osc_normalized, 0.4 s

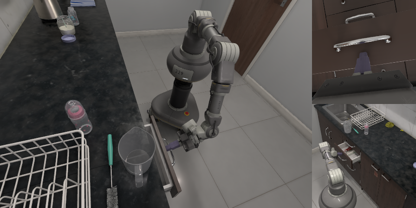R 658 128 80, 64 -64 -42, 71 71 0, 0. Camera 977 167 759, -61 -25 -76, -45 89 8

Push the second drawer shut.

[0.179, -0.179, 0.000, 0.000, 0.000, 0.000, 0.96]
